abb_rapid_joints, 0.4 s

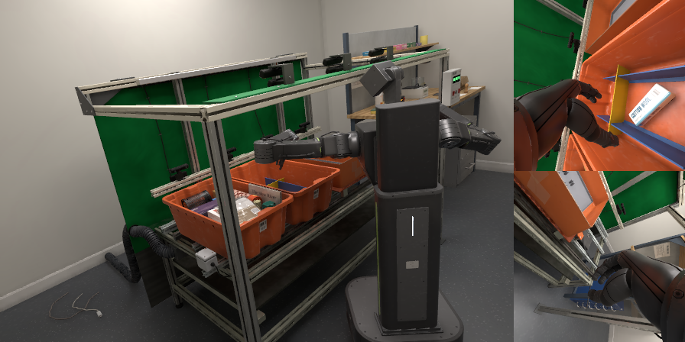R joints 49 55 -29 112 -124 81 172, 558 -288 236, 27 -28 -92, 79 61 5, 18, tips 13 24 104, 20 55 105, 5 55 105, -9 34 56, -18 33 50. L joints 68 102 -70 128 51 -68 38, 405 482 195, -4 39 -92, -99 -15 -2, 70, tips 12 2 104, 20 -80 105, 5 -81 105, -8 -34 56, -18 -33 49. Torso joints 556. Base. Camera -1286 403 745, 94 11 -32, 7 -99 -14
T_ROB_R: MoveAbsJ [49.2,54.5,-29.1,111.7,-124.4,80.7,172.4], vmax, fine, tool0;
T_ROB_R: g_MoveTo 18.3;
T_ROB_R: Set_thumb [12.9,24.0,104.4];
T_ROB_R: Set_index [19.8,54.8,105.4];
T_ROB_R: Set_middle [5.1,54.9,105.0];
T_ROB_R: Set_ring [-8.7,33.6,55.6];
T_ROB_R: Set_little [-18.2,32.9,49.8];
T_ROB_L: MoveAbsJ [67.8,101.7,-70.2,127.9,50.9,-68.1,38.0], vmax, fine, tool0;
T_ROB_L: g_MoveTo 70.4;
T_ROB_L: Set_thumb [12.5,2.5,104.3];
T_ROB_L: Set_index [20.1,-80.4,105.3];
T_ROB_L: Set_middle [5.4,-80.7,105.3];
T_ROB_L: Set_ring [-8.0,-33.8,55.6];
T_ROB_L: Set_little [-18.1,-33.0,49.5];
Set_torso [555.9];
Set_base [0.0,0.0,0.0];

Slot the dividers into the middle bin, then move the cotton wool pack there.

T_ROB_R: MoveAbsJ [49.2,54.5,-29.1,111.7,-124.5,80.7,172.4], vmax, fine, tool0;
T_ROB_R: g_MoveTo 18.4;
T_ROB_R: Set_thumb [12.9,23.6,104.5];
T_ROB_R: Set_ring [-8.7,33.5,55.6];
T_ROB_R: Set_little [-17.6,33.1,49.3];
T_ROB_L: MoveAbsJ [70.6,103.9,-69.7,130.9,53.9,-70.8,36.8], vmax, fine, tool0;
T_ROB_L: g_MoveTo 70.3;
T_ROB_L: Set_thumb [12.5,2.4,104.4];
T_ROB_L: Set_index [20.1,-80.6,105.3];
T_ROB_L: Set_middle [5.3,-80.3,105.3];
T_ROB_L: Set_ring [-8.0,-33.8,55.9];
T_ROB_L: Set_little [-17.9,-33.1,48.9];
Set_base [0.0,0.1,0.0];
